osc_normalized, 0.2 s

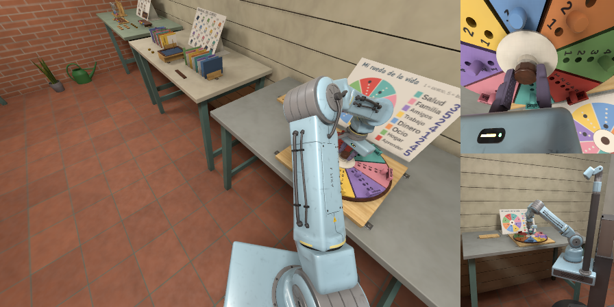R 555 -172 917, 0 1 -100, 82 58 1, 33. Base. Camera 17 198 1451, 64 11 -76, 16 -99 0

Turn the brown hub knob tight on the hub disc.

[0.013, -0.039, 0.000, -0.002, -0.003, -0.656, 0.99, 0.000, 0.000, 0.000]
